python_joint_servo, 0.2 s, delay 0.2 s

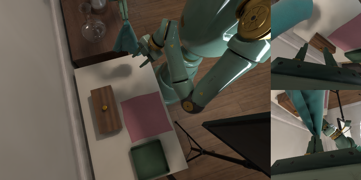R joints 68 30 -78 93 -76 60 -80, 413 39 1221, -21 85 -49, -97 -25 -3, 3. L joints 20 34 -53 134 57 -139 -26, 347 179 1096, 50 17 -85, -63 75 -22, 50. Torso joints 553. Base. Camera 351 517 1738, 1 -28 -96, -100 -4 0
right.servo_j([1.185, 0.528, -1.362, 1.623, -1.325, 1.047, -1.388])
right.gripper.move(0.003)
left.servo_j([0.342, 0.585, -0.931, 2.347, 1.001, -2.426, -0.454])
left.gripper.move(0.050)
torso.move(0.553)
base.move(0.000, 0.000, 0.000)

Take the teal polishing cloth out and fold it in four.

right.gripper.move(0.005)
left.servo_j([0.341, 0.586, -0.933, 2.348, 0.999, -2.425, -0.453])
